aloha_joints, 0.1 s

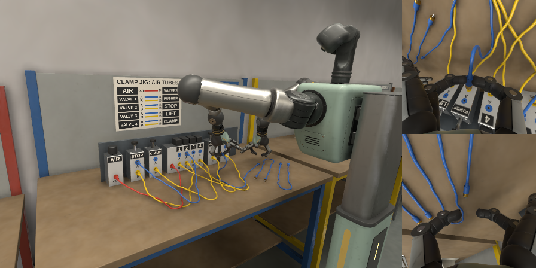R joints 103 19 -119 105 -73 -6 143, 523 -136 61, 18 -19 -96, 85 53 5, 24, tips 0 -22 129, 23 103 128, 0 20 130, -23 103 129. L joints 109 59 -118 122 -51 5 48, 488 186 126, 16 -38 -91, 27 90 -33, 6, tips 0 14 127, 23 -101 130, 0 -10 129, -23 -103 128. Torso joints 762. Base. Camera -400 934 527, 80 -55 -25, -55 -83 4
[1.910, 1.031, -2.059, 2.124, -0.894, 0.090, 0.838, 0.05, 0.000, 0.014, 0.127, 0.023, -0.101, 0.130, 0.000, -0.010, 0.129, -0.023, -0.103, 0.128, 1.797, 0.326, -2.079, 1.827, -1.276, -0.104, 2.491, 0.19, 0.000, -0.022, 0.129, 0.023, 0.103, 0.128, 0.000, 0.020, 0.130, -0.023, 0.103, 0.129, 0.762, 0.000, 0.000, 0.000]

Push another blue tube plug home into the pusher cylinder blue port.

[1.910, 1.031, -2.059, 2.124, -0.894, 0.090, 0.838, 0.00, 0.000, -0.003, 0.116, 0.023, -0.104, 0.128, 0.000, 0.016, 0.109, -0.023, -0.103, 0.128, 1.743, 0.280, -2.075, 1.766, -1.293, -0.104, 2.606, 0.19, 0.000, -0.022, 0.128, 0.023, 0.103, 0.129, 0.000, 0.020, 0.130, -0.023, 0.104, 0.128, 0.762, 0.000, 0.000, 0.000]
